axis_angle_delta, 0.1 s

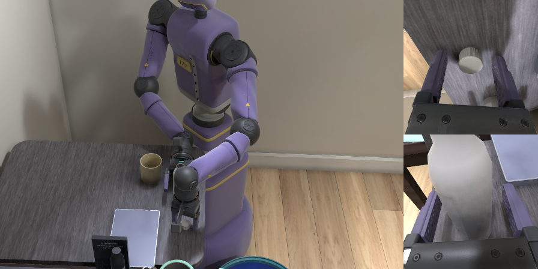R 369 254 48, 71 69 -13, 69 -72 0, 68. L 425 340 17, 0 0 -100, 43 -90 0, 50. Camera 1087 1039 1211, -53 -52 -67, -72 69 3

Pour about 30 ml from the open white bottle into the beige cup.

right position: 0.2 0.1 -0.1; rotation: -0.53 0.82 -0.21 0.1
left position: 0.0 0.0 -0.1; rotation: 0.46 -0.83 -0.30 0.1
